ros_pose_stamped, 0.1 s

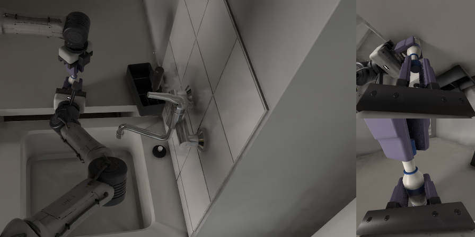R 605 208 48, 73 69 -3, 69 -73 0, 32. L 608 208 121, 0 0 -100, 100 8 0, 20. Base. Camera -37 -562 1239, 54 30 -78, 68 -70 20
right_pose: {position: {x: 0.6047, y: 0.2075, z: 0.0475}, orientation: {x: -0.668, y: -0.266, z: -0.645, w: 0.257}}
right_gripper: {position: 0.0322}
left_pose: {position: {x: 0.6083, y: 0.2078, z: 0.1212}, orientation: {x: -0.680, y: -0.734, z: 0.001, w: 0.001}}
left_gripper: {position: 0.0198}
base: {forward: 0.0000, left: 0.0000, turn_left: 0.000}

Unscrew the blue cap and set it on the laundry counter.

right_pose: {position: {x: 0.6048, y: 0.2075, z: 0.0475}, orientation: {x: -0.668, y: -0.266, z: -0.645, w: 0.257}}
right_gripper: {position: 0.0009}
left_pose: {position: {x: 0.6232, y: 0.2110, z: 0.1265}, orientation: {x: -0.785, y: -0.619, z: 0.001, w: 0.001}}
left_gripper: {position: 0.0000}
base: {forward: 0.0002, left: 0.0001, turn_left: 0.000}
